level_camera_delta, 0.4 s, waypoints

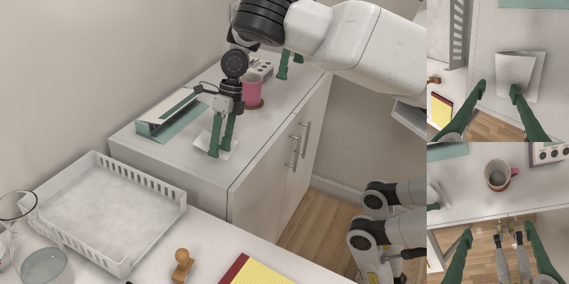R 240 486 1040, 0 100 0, 52 0 85, 124. L 19 641 828, -16 95 -27, 48 32 82, 58. Camera 1469, 0 60 80, 100 0 0

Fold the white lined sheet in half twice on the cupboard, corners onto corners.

R499500500 L497495496512499493491
